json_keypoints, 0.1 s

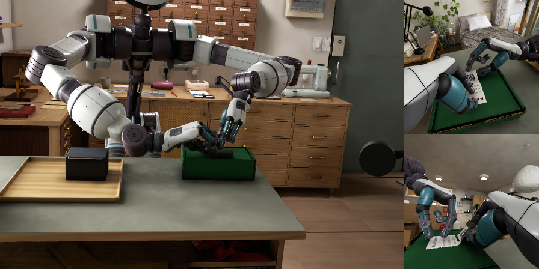R 846 128 963, -4 86 -52, 52 46 72, 0, tips 22 45 152, 24 72 154, 9 56 78. L 766 169 957, -2 -41 -91, -99 11 -2, 3, tips 21 -41 153, 24 -74 155, 8 -55 93. Base. Camera 2190 -320 1361, -93 28 -24, 27 96 6
{"right": {"points": [850.5, 25.9, 1025.0, 840.6, 123.9, 955.8, 850.9, 133.1, 970.2], "thumb": [21.5, 45.1, 152.2], "index": [24.2, 72.2, 154.3], "middle": [8.6, 56.1, 78.5]}, "left": {"points": [769.0, 217.8, 1066.5, 754.5, 170.4, 956.6, 777.6, 167.8, 957.1], "thumb": [20.9, -40.9, 153.2], "index": [24.1, -74.5, 154.6], "middle": [8.5, -54.7, 93.2]}, "base": [0.0, 0.0, 0.000]}

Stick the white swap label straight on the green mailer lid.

{"right": {"points": [850.3, 25.7, 1024.9, 840.3, 123.7, 955.6, 850.7, 132.9, 970.1], "thumb": [21.8, 44.6, 152.4], "index": [24.1, 71.3, 154.1]}, "left": {"points": [770.6, 227.1, 1067.5, 756.2, 179.7, 957.6, 779.2, 177.2, 958.1], "thumb": [21.1, -41.2, 153.2], "index": [23.4, -74.6, 154.9], "middle": [8.5, -54.7, 93.3]}, "base": [0.0, -0.1, 0.000]}
